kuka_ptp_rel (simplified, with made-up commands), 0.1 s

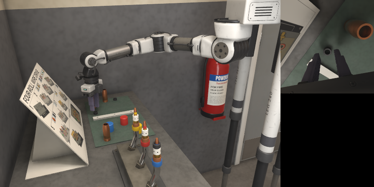R joints 51 88 -96 86 -91 84 53, 808 -78 40, 0 0 -100, -31 -95 0, 30. Torso joints 660. Base. Camera 534 868 494, 5 -92 -38, -100 -5 -3

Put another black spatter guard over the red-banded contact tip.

PTP_REL {A1 -0.31, A2 -0.03, A3 -0.35, A4 -0.19, A5 -0.26, A6 0.06, A7 0.11}
